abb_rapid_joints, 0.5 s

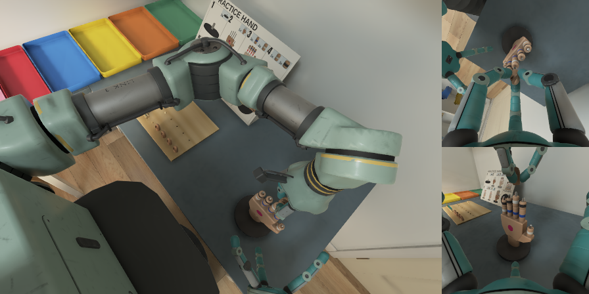R joints -26 41 -10 141 49 -13 109, 357 -147 164, 76 64 0, 56 -66 -50, 142, tips 0 -109 127, 96 55 129, -96 55 129. L joints 90 -1 -76 92 -136 130 117, 421 -97 237, 0 -1 -100, 34 94 -1, 11, tips 0 13 146, 13 -7 146, -10 -6 146. Torso joints 357. Base. Camera 199 -54 690, 38 29 -88, 75 -65 11
T_ROB_R: MoveAbsJ [-26.3,41.3,-10.0,141.2,48.6,-12.8,108.8], vmax, fine, tool0;
T_ROB_R: g_MoveTo 142.1;
T_ROB_R: Set_thumb [0.0,-109.1,127.4];
T_ROB_R: Set_index [95.6,55.3,128.6];
T_ROB_R: Set_middle [-95.6,55.3,128.6];
T_ROB_L: MoveAbsJ [90.2,-1.5,-76.3,91.8,-136.1,129.7,116.6], vmax, fine, tool0;
T_ROB_L: g_MoveTo 10.7;
T_ROB_L: Set_thumb [0.0,13.1,146.2];
T_ROB_L: Set_index [13.0,-7.4,145.9];
T_ROB_L: Set_middle [-10.4,-5.7,145.8];
Set_torso [357.0];
Set_base [0.0,0.0,0.0];

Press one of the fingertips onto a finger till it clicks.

T_ROB_R: Set_thumb [0.0,-109.2,127.3];
T_ROB_R: Set_index [95.3,55.0,128.9];
T_ROB_R: Set_middle [-95.3,55.0,128.9];
T_ROB_L: MoveAbsJ [89.5,-1.4,-76.5,92.3,-136.5,129.3,117.1], vmax, fine, tool0;
T_ROB_L: g_MoveTo 0.0;
T_ROB_L: Set_thumb [0.0,-1.1,138.7];
T_ROB_L: Set_index [-4.2,3.9,134.9];
T_ROB_L: Set_middle [4.8,4.0,135.7];
Set_base [-0.1,0.1,0.0];
